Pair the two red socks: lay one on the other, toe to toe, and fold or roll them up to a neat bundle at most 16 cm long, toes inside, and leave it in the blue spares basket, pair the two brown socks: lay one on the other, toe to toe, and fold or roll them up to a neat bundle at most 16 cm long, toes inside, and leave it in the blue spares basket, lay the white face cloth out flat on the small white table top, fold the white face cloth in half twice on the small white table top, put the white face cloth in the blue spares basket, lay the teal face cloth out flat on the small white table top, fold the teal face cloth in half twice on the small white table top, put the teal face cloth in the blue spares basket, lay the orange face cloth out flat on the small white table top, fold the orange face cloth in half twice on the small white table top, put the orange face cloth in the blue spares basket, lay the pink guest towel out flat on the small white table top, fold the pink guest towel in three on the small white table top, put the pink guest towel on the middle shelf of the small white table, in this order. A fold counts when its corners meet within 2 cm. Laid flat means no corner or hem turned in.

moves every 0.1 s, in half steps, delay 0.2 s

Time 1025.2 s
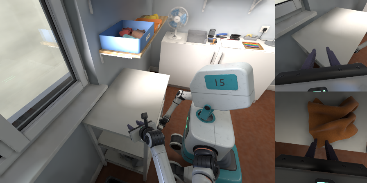C541 R545848475476596512531496595033e600723489 L490667371463565566587499550045e535651256

hold
R502506500500500500493
hold
hold
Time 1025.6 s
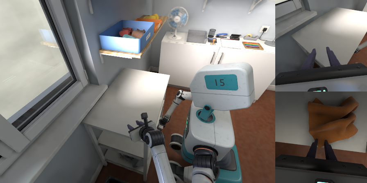C541 R545848475476596512531496595021e600723489 L490667371463565566587499550045e535651256

hold
R502506500500500500494
hold
hold
hold
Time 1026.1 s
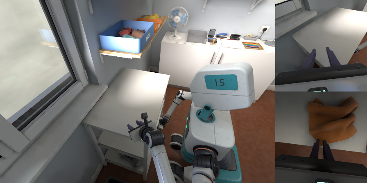C541 R545848475476596512531496595015e600723489 L490667371463565566587499550045e535651256

R502506500500500500495
hold
hold
hold
R502506500500500498497
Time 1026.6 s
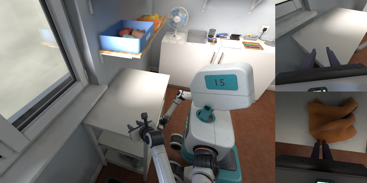C541 R545848475476596512531496595011e601723489 L490667371463565566587499550045e535651256

R502506500500500498497
R502506498500500500497
hold
R502506498498500500507
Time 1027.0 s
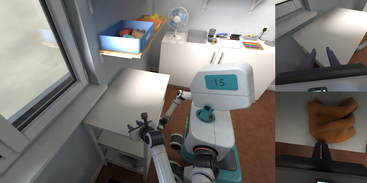C541 R545848475476596512531496595000e600723489 L490667371463565566587499550045e535651256

R500500500500500500500
hold
hold
hold
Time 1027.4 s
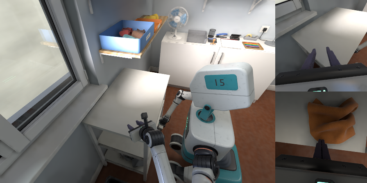C541 R545848475476596512531496595004e601723490 L490667371463565566587499550045e535651256

hold
hold
R500502500500500500495
hold
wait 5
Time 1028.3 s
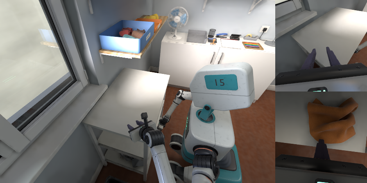C541 R545848475476596512531496595000e601723489 L490667371463565566587499550045e535651256

hold
R500500500500500500514
R500496500500500500530
R498492500
R498488500500500500540
R502482500500500500540
R504480500
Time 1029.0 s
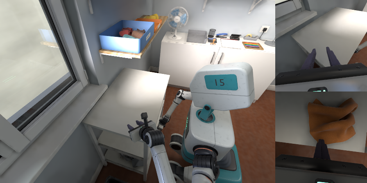C541 R545847475476596512531496595010e601723490 L490667371463565566587499550045e535651256

R502486500
hold
hold
hold
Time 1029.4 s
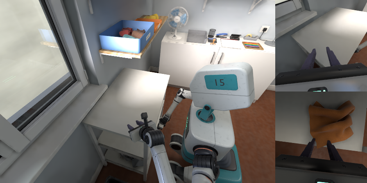C541 R545843475476596512531496595050e602720492 L490667371463565566587499550045e535651256

R500504502498500500500
R500508504498500500505
R499512506
R501514506
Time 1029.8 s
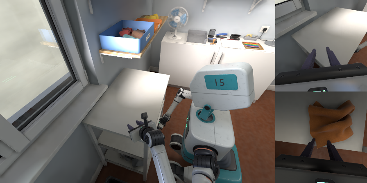C541 R545844476476596511531496595050e602720492 L490667371463565566587499550045e535651256

R501510506500500500496
R500506504
hold
hold
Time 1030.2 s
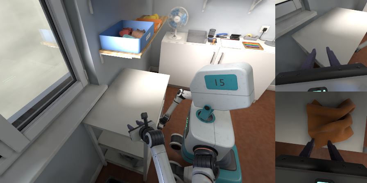C541 R545846477476596511531496595055e602722491 L490667371463565566587499550045e535651256

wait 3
R500502500
R500506500
R500506500
R500506500
R500506500
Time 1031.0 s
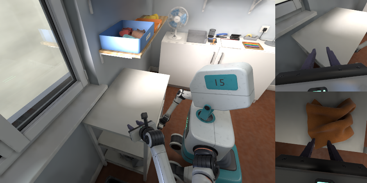C541 R545847477476596511531496595051e601722490 L490667371463565566587499550045e535651256

R500508500
R500508500500500500493
hold
R500508500
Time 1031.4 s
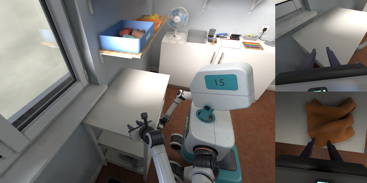C541 R545848477476596511531496595051e601723490 L490667371463565566587499550045e535651256

R500508500500500498504
R502506500
hold
R502506500500500500493
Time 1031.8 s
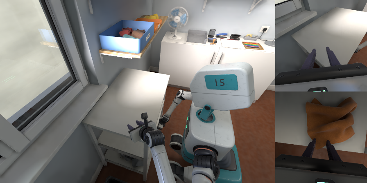C541 R545848477477597511531496595044e601723490 L490667371463565566587499550045e535651256

hold
hold
R502508500
R502508500500500500493
hold
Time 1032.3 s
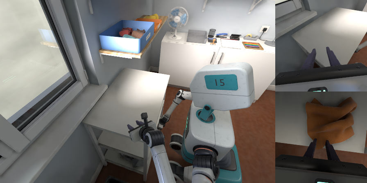C541 R545848477476597511531496595037e601723490 L490667371463565566587499550045e535651256

R502506498
hold
R502506498498500500492
hold
R504508500
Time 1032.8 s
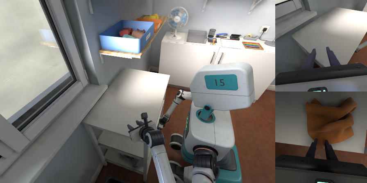C541 R545848477476596511531496595023e601723490 L490667371463565566587499550045e535651256

hold
R504506500500500498495
hold
R502508498500500500500
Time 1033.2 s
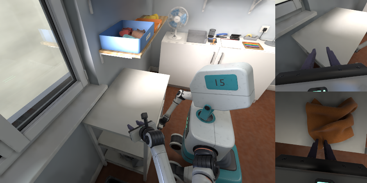C541 R545848477476596511531497595023e601723490 L490667371463565566587499550045e535651256

hold
R502508498500500500493
hold
R504506498
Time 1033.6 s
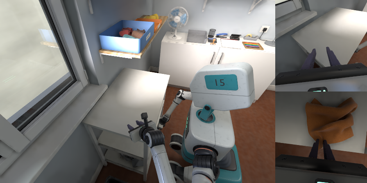C541 R545848477476596511531497595018e601723490 L490667371463565566587499550045e535651256

hold
R502508498500500500496
hold
hold
hold
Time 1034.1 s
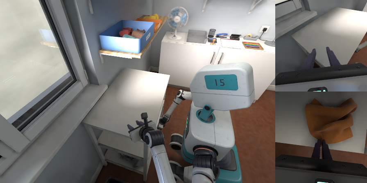C541 R545848477476596511531496595008e601723490 L490667371463565566587499550045e535651256

R502506498498500498497
hold
R502508498500500500500
hold
hold
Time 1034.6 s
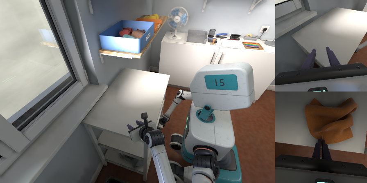C541 R545848477476597511531497595005e601723490 L490667371463565566587499550045e535651256

R502506498500500500490
hold
hold
hold
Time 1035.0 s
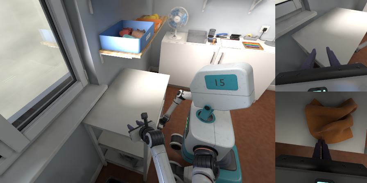C541 R545848477476596511530496595004e601723490 L490667371463565566587499550045e535651256

R517496494498500498500
R532486487
R542476484498500498500
R548468481498500496500
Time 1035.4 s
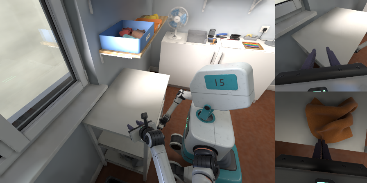C541 R547847476477597511530497595004e602723490 L490667371463565566587499550045e535651256

R554466482499500494500
R556468482497500494500e528472521
R560474484497500492500e524474519
R564480485497500490500e525478515
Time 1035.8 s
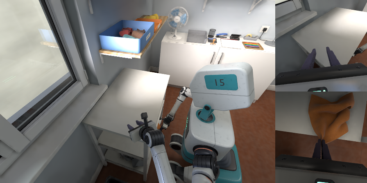C541 R558840472480597510530497595004e610718495 L490667371463565566587499550045e535651256

R564478485495500489500e525476513
R562472488495500489500e525470515
R547460497497500492500
R527446507499498494500
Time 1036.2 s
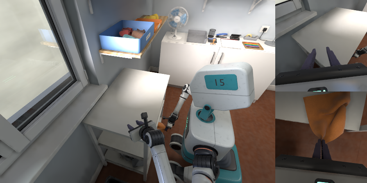C541 R571835469487599507530497595004e616712498 L490667371463565566587499550045e535651256

R519438512498498496500
R515436514498498496500
R510436515
R511438513498496498500
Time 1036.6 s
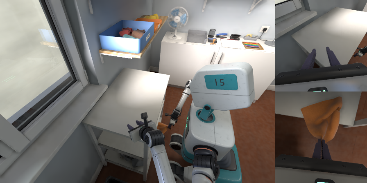C541 R578822470491599506529497596004e622703502 L490667371463565566587499550045e535651256

R510438515
R506436517500496500500
R502436518502496502500
R496436520502496504500
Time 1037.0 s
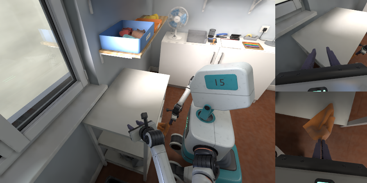C541 R580808474492600505527497596004e630692504 L490667371463565566587499550045e535651256

R492438521501496506500
R490438519501496508500
R486438519503496508500
R486438519503496510500
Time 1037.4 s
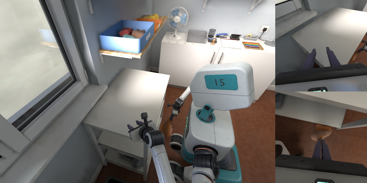C541 R579794478488599506524497597004e640682503 L490667371463565566587499550045e535651256

R488438521501496510500e550466479
R489436525503496512500e553464474
R491436525502494514500
R491434523502494516500
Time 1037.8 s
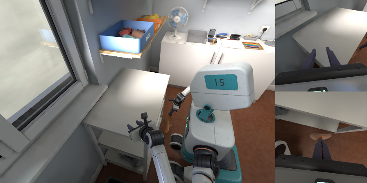C541 R576778483479597508521497598004e653671498 L490667371463565566587499550045e535651256

R489436523504492521500
R489440523506492523500
R492450517504494519500
R493460511502496514500
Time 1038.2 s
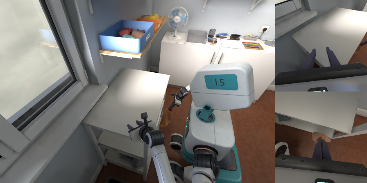C541 R575765488466594509517496598004e661663492 L490667371463565566587499550045e535651256

R495478506501496508500
hold
hold
hold
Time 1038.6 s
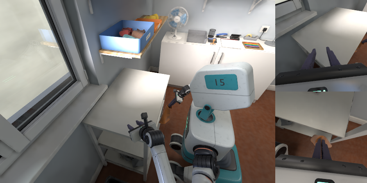C541 R574758490458590510514496599004e667657486 L490667371463565566587499550045e535651256

hold
hold
hold
hold
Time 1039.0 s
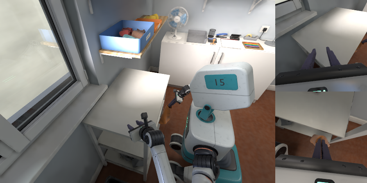C541 R574758490458590510514496599004e667657486 L490667371463565566587499550045e535651256

hold
hold
hold
hold
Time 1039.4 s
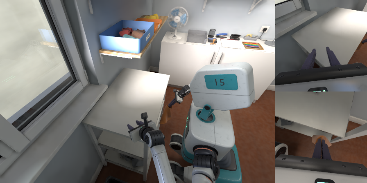C541 R574758490458590510514496599004e667657486 L490667371463565566587499550045e535651256

hold
hold
hold
hold
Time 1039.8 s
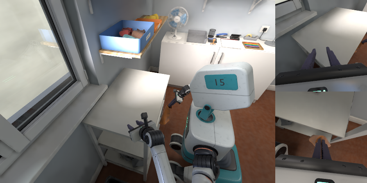C541 R574758490458590510514496599004e667657486 L490667371463565566587499550045e535651256

hold
hold
hold
hold
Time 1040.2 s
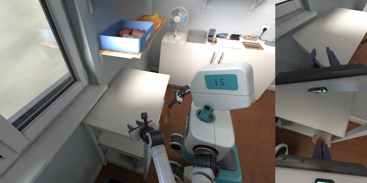C541 R574758490458590510514496599004e667657486 L490667371463565566587499550045e535651256

hold
hold
hold
hold
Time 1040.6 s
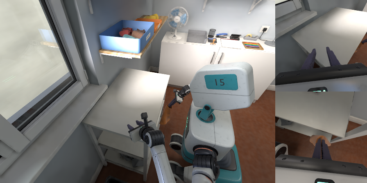C541 R574758490458590510514496599004e667657486 L490667371463565566587499550045e535651256

hold
hold
hold
hold
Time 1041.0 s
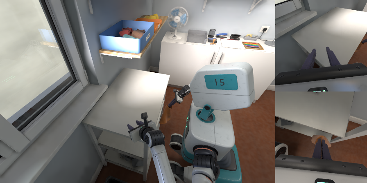C541 R574758490458590510514496599004e667657486 L490667371463565566587499550045e535651256

R500496500 L500496500
R500488500e502490498 L500488500e500490500
R500480500e502482498 L500480500e500480500
R500474500e500474500 L500474500e500472500
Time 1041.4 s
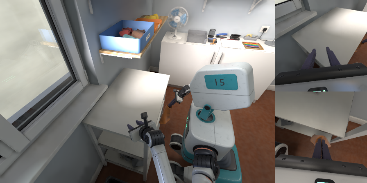C541 R574758490458590510514496599004e667657486 L490667371463565566587499550045e535651256

R500470500e500468500 L500470500e500468500
R500462500e500462498 L500462500e500464500
R500456500e502458496 L500456500e500460502
R500456498e502458496 L500454500e498460502
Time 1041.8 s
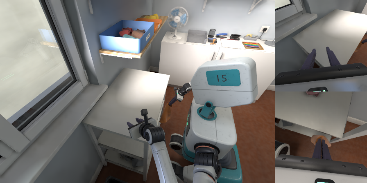C541 R574750490458590510514496599004e667649485 L490659371463565566587499550045e535643256

R500458498e502460498 L500458500e498460500
R500458500e500458500 L500460500e500458500
R500458500e500456500 L500458500e500458500
R500460500e500458500 L500458500e500460500
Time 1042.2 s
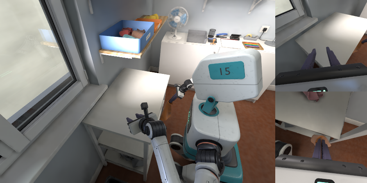C541 R574741490458590510514496599004e668643485 L490650371463565566587499550045e535636256

R500460500e500460500 L500460500e500460500
R500458500e500458500 L500458500e500458500
R500458500e500458500 L500458500e500458500
R500460500e500460500 L500460500e500460500
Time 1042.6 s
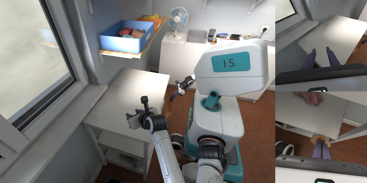C541 R574732490458590510514496599004e668633485 L490641371463565566587499550045e535627256

R500462500e500462500 L500464500e500462500
R498460500e500460500 L500460500e500460500
R498460500e500460500 L500460500e500460500
R500460500e500460500 L500460500e500460500
